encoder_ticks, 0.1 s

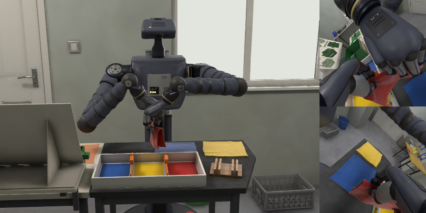R joints 48 26 -36 127 80 -98 -10, 369 -39 158, 0 0 -100, 1 100 0, 0, tips 16 43 122, 20 58 126, 3 56 125, -13 51 122, -27 53 109. L joints 88 25 -83 96 102 -62 -22, 481 -43 159, 0 0 -100, 1 100 0, 0, tips 16 -43 122, 20 -59 125, 4 -54 124, -12 -51 121, -28 -53 109. Torso joints 678. Base. Camera 2064 -86 661, -97 4 -25, 5 100 -1
2599,2339,1633,3488,2963,929,1935,0,16,43,122,20,58,126,3,56,125,-13,51,122,-27,53,109,3045,2333,1109,3143,3206,1345,1793,0,16,-43,122,20,-59,125,4,-54,124,-12,-51,121,-28,-53,109,678,0,0,2048

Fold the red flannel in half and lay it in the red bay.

2626,2288,1593,3441,2925,940,1941,0,19,70,108,20,38,117,5,48,121,-12,50,121,-27,54,109,3033,2376,1125,3137,3227,1321,1742,0,19,-68,109,20,-41,118,5,-46,121,-12,-52,121,-28,-53,109,679,0,0,2048
